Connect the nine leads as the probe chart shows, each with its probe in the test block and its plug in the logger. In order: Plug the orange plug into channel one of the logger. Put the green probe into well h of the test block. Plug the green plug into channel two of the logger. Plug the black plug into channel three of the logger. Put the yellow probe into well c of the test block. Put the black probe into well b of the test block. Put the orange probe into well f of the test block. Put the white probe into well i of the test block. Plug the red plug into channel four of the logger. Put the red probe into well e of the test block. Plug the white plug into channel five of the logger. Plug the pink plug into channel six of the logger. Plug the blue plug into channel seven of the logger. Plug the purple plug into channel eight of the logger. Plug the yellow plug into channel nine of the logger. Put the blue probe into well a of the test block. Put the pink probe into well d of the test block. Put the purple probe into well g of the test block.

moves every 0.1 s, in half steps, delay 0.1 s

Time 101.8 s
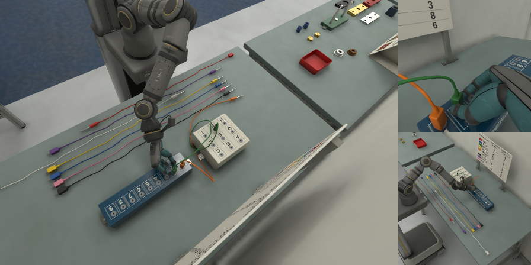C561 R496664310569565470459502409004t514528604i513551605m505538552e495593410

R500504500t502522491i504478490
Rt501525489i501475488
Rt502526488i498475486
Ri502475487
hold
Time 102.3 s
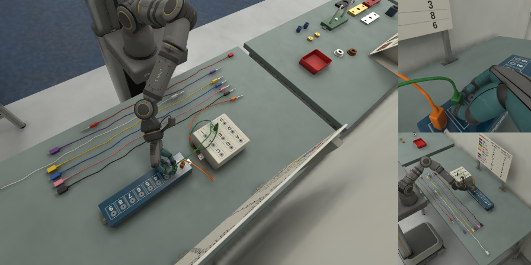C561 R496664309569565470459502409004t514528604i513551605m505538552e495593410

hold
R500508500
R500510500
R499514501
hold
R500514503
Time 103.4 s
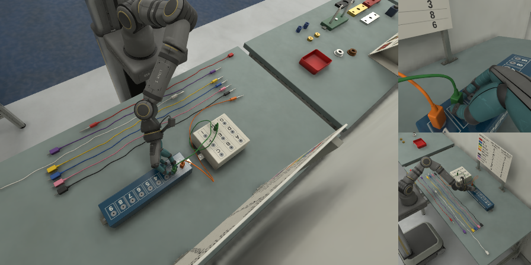C561 R496665310569565469459501409004t516528604i514550604m505538552e496594410

R500502500t500520492i503481492
Rt500507498i501493498
Rt500499500i499500500
Rt500499500i498501500
Rt500499500i499501500
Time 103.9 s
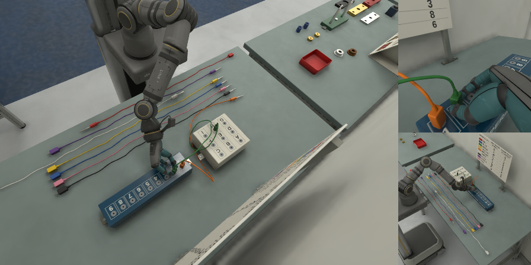C561 R496665310569565470459502409007t515526604i514552605m505538552e496594410

Rt500498500i500502500
Rt500497500i500503500
Ri500503499
Rt499497500i499502500m500499503
Rt498498500m500499505
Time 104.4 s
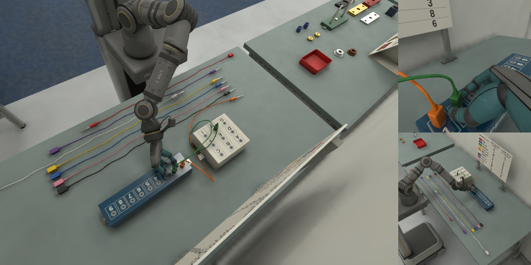C561 R496665310569566470459502409012t515522604i513556605m505538553e496595410

R500498500i499501500
R493492504i500501500m500500505
R484484507
R473472512t499500500m500501503
R464462514m500500502
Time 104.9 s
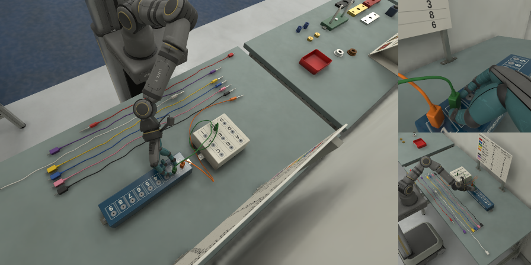C561 R494663310569566470459502409013t513521604i513557605m505537559e495593411

R463464516m500500502
R468470513e491476508
R478480509m500500501
R490490504m500500501
hold
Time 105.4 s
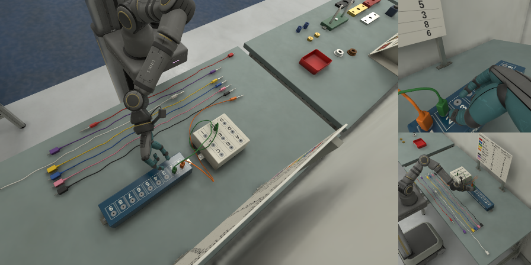C561 R488657313569566470459502409013t513521604i513557605m506537562e493588412

hold
R490494498503496506500
R480488496504492513500i500501500
R465480492505486523500t500504500i500497500
R454476488506482533500t500501500i500499500
R447474487507478537500t500503500i500497500
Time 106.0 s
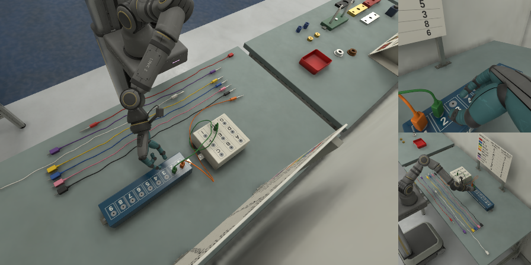C561 R485656313565571475463501407011t513523604i513557605m506537562e491586411

R443472485509478539500t500499500i500501500e484500482
R443476485509476539500
R441478487510476540500i500501500
R441482487508478541500
R441484487508478541500i500501500
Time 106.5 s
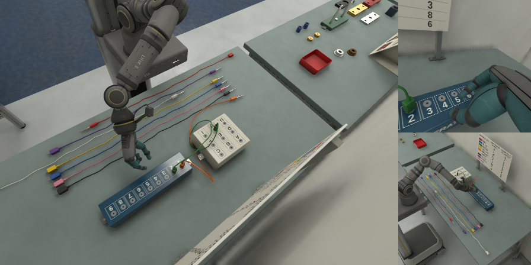C561 R473651310546588488479498402012t513522604i513557605m506537562e488587407

R441488484509478539500t500504499i500497499
R440492482509476539500t500500501i500499500
R438494481506476538500t500503500i500498500
R438496484501476540500t500506499i500494499m500500498
R440500488496476539500t500499500i500501500m500500501
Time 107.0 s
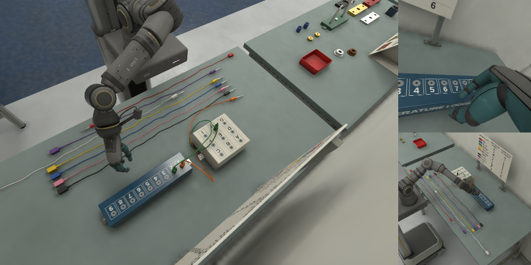C561 R460650307521598499496500400009t513524604i513555605m506537562e484591401

R439504491492474538500m500500501
R437510491490474536500
R435514489490474536500e491518484
R434520491490474536500
R432526492489474538500
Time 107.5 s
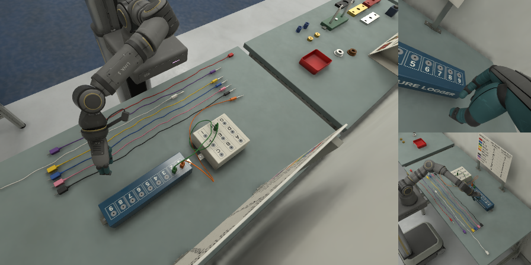C561 R446651305495600495514496401011t513523604i513556605m506537562e481593398

R432528495489474538500
R429528495489474538500
R430530492489474538500
R431532488489474538500
R433536486490474536500
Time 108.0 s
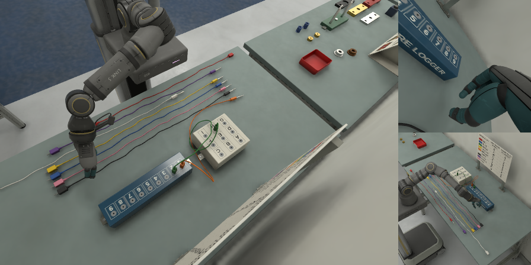C561 R431657303471594484534494406011t513523604i513556605m506537562e478597395

R431536485490474536500
R433538481489474538500e477542475
R437542477487474536500
R439552472486474535500
R442560470485476533500
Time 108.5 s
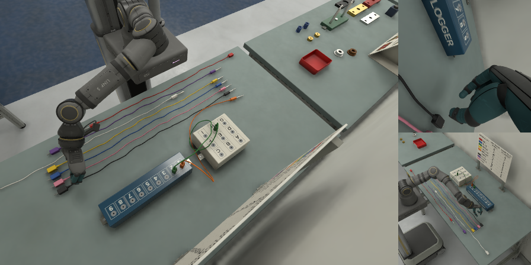C561 R417664299452583470551499414011t513523604i513556605m506537562e473605390

R449562471485480528500
R461554476487484521500
R476536486
R489518494
hold
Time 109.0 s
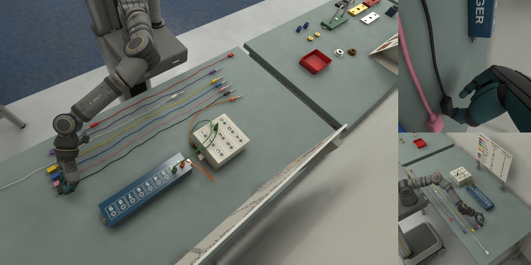C561 R408675293445571457561501421011t513523604i513556605m506537562e467614386

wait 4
R503498500
hold
hold
hold
R497504497
R496508496
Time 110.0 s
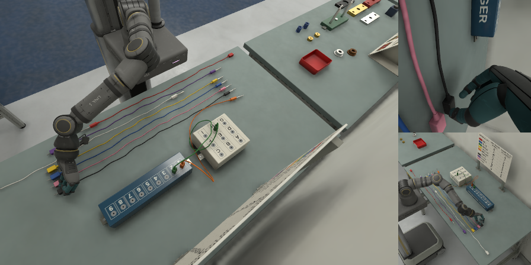C561 R408675293445571457562501421011t513523604i513556605m506537562e467614386

R494516497
R496520498
hold
hold
R500502500
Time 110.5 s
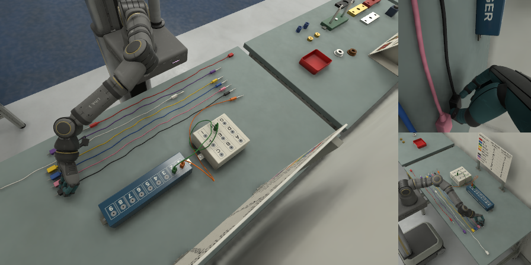C561 R407678293445571457562501421011t513522604i513556605m506537562e466616386

hold
hold
R503500497
R504500496
R506502495
R503504497
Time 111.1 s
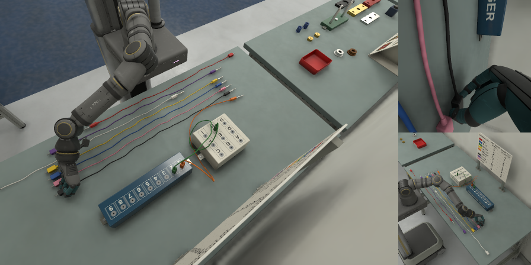C561 R408678292444571457562501421011t513522604i513556605m506537562e466616386

hold
Ri499500501
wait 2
Rt501500500
Ri500501500
Rt501502500i501497500
R500502497t501507498i501492498m500500499
Rt501512497i502487496m500500497
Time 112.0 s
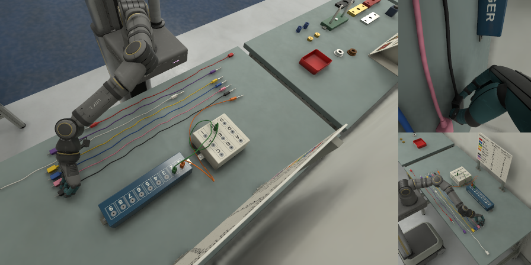C561 R408678292445571457562500421010t512523604i512555606m506537562e466617386

R499502499t501512497i502487496
Rt501506499i501493498m500500497
Rt501508498i501490497m500500497
Rt502515495i503484494
Rt502517494i503482493m500500497
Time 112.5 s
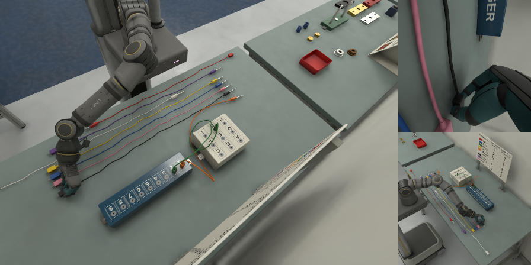C561 R408678292445571457562500421005t513527604i513552605m506537558e466617385

Rt502518494i503482493
Rm500500498
Rm500500498
Rm500500498
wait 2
R499494499
R500484500e504496502
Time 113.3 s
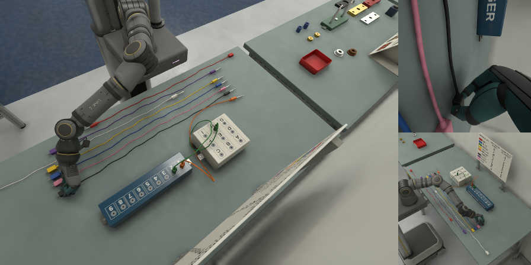C561 R408678292445571457562500421004t513527604i513551605m506537554e466617385

R501470501t502515495i503485494m500501499
R508458506t501509497i501491497
R512450508t501507498i501492498
R517448509i501492498
R514462506t501507498
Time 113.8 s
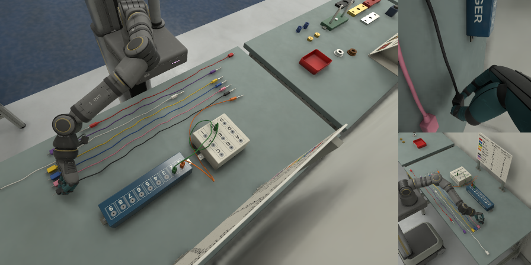C561 R409671293444571457562500421005t513527604i513552605m506538553e469612387

hold
R504492502
hold
hold
hold
R506492503503502494500
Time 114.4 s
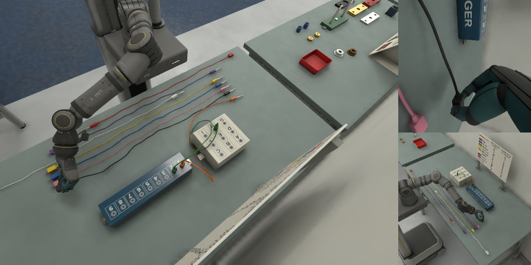C561 R410668293445571457562500421006t513527604i513552605m506538553e470610388

R512482508508504488500
R521468513512510478500
R526458519517514471500e504460510
R530454521521516467500
R532454522522518465500
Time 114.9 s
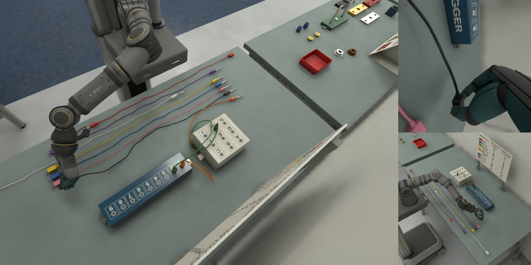C561 R414663296452580465557498418006t513527604i513552605m506538553e470604389

R532458520524518464500
R532460520523518463500
R530462518523518463500
R529464519521518464500
R530468521521520464500
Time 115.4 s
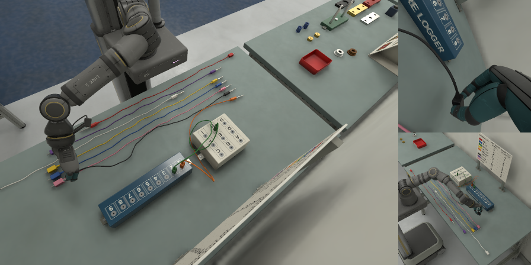C561 R421656301471594483546499411005t513527604i513552605m506538553e468598390

R530472521518520464500
R535474520513522464500
R538476520508524462500
R538476520506526462500
R535478520506526462500
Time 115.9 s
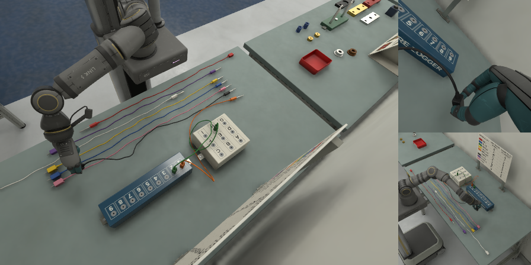C561 R429650305495600496532498405005t513527604i513552605m506538553e468593392

R536478515504526463500
R539480513507526463500
R541482514507526463500
R542484516507526463500
R543488517504526463500e519482518
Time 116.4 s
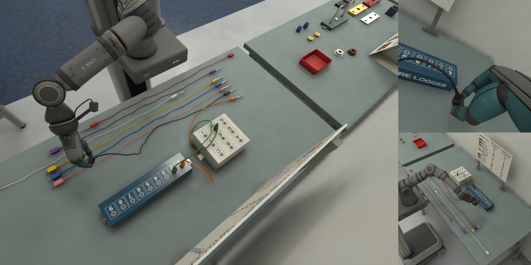C561 R437646308520598498513496401005t513527604i513552605m506538553e470589395

R545488516504526463500
R549492514504526463500
R553494513504528463500
R559496513504528463500
R566498512503528465500
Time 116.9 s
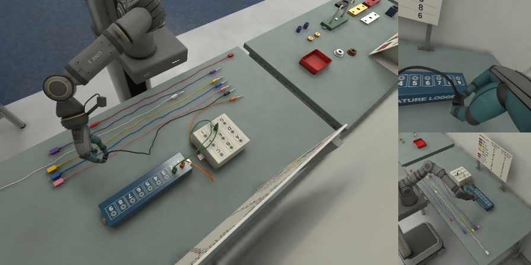C561 R448644312544590495493498400005t513527604i513552605m506538553e474585400

R579502506500528470500
R592506496498526474500
R599510489497524479500e547496536
R601512485495524480500
R600518481495524480500
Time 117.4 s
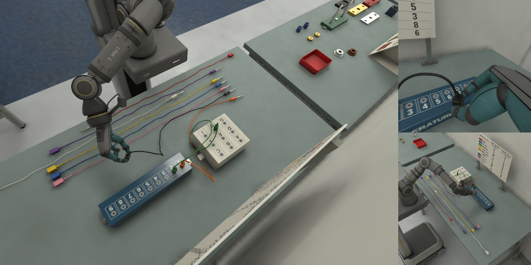C561 R465644311559579485474501403005t513527604i513552605m506538553e482582407

R598522479494524481500
R594534475493520484500
R589546475493516487500e538534506
R572548477495510491500
R553542481495506494500t501509497i502490496
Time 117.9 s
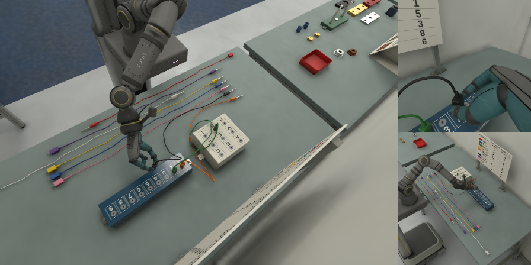C561 R485650306565571473461501408005t513527604i513552605m506538553e490587410

R530528488497504497500t500507498i501492497
hold
Ri501493498
hold
hold
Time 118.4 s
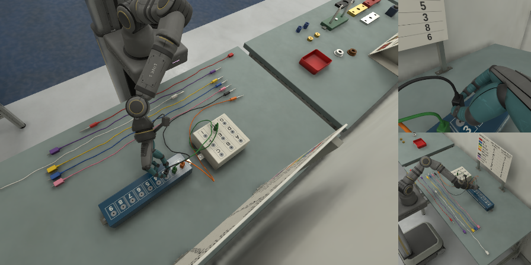C561 R490655304565569470458500409006t512526604i513551605m506538553e491589409

hold
hold
hold
R499500499
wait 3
R499506501497500491500
R497514503493500484500
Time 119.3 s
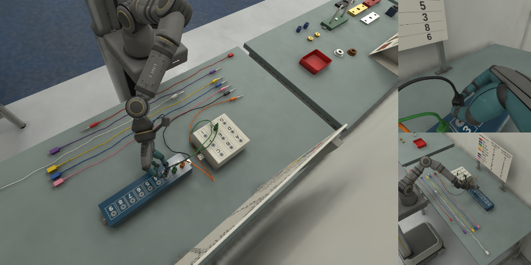C561 R490655304566569470459500409006t512527604i513551605m506538553e491590409

R497520503493500484500
R499520501
R500516500
hold
hold
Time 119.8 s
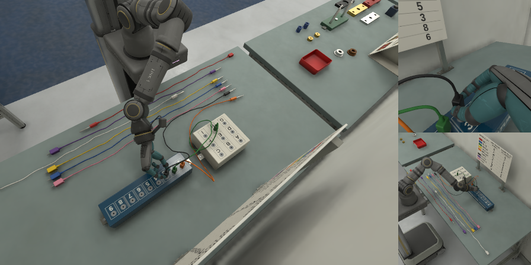C561 R490659305571563468459500409006t512527604i513551605m506538553e492592407

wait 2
R499502501
R499504501
R499508501
R500510500
Rt502508498
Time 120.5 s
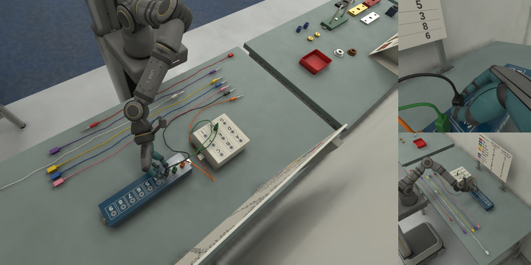C561 R490660305571563468459500409006t512527604i513551605m506538553e492593407

R501506499
hold
hold
hold
hold
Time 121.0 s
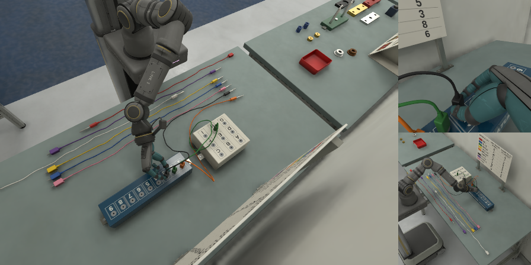C561 R490661305571563468458500409005t513527604i513552605m506538553e492593406

R499502499e506508500
R499504499
R499508499
R500508500
hold
Rt500508498i501491498
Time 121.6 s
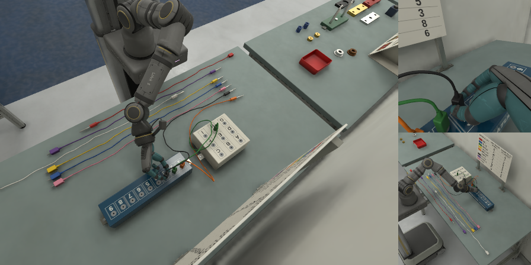C561 R490662304571563468459500409005t514527604i513552605m506538553e493595406

Rt500510497i502489497
Rt500512496i502487496
Rt500514495i502486494
Rt500516494i502484493
R497504500t502524489i505476488
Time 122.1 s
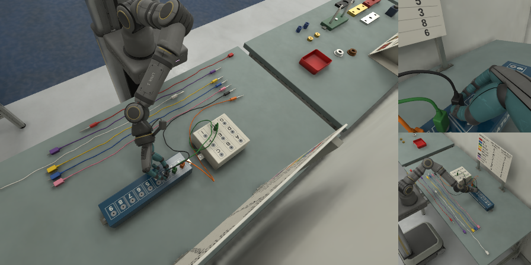C561 R490662305571563468459500409005t514527604i513551605m506538553e493595406

R497508500t502526488i505475488
R497512500
R497516500i505474487
R499516499
R500518500
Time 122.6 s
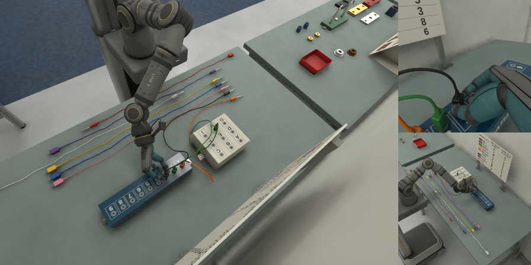C561 R490663305571563468459500409004t514528603i513551605m506538553e492596406

R500516500
hold
hold
R503512500
R504512502
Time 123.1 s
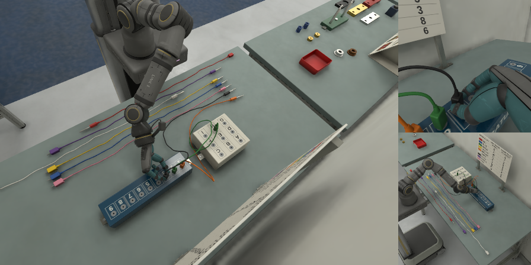C561 R490664305571563468459500409004t515528603i514551605m506538553e493596405

hold
hold
hold
hold
R506510503
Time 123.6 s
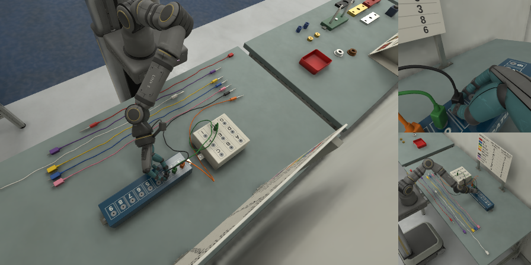C561 R490664305571563468458500409004t515528603i514551605m506538553e493596406

R507514502
hold
R506512503
hold
Rt500524489
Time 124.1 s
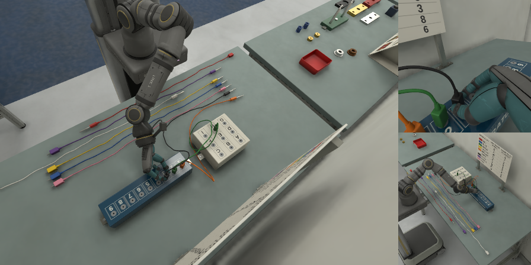C561 R490665305571563467458500409003t514529603i514552605m506538553e493597406

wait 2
R504504502
R503498503
R501494504
R500490503
R498490504
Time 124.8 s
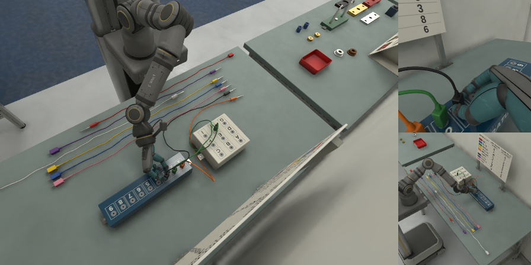C561 R490664305570563468458500409003t513529603i514552605m506538553e493596406

hold
hold
hold
hold
hold
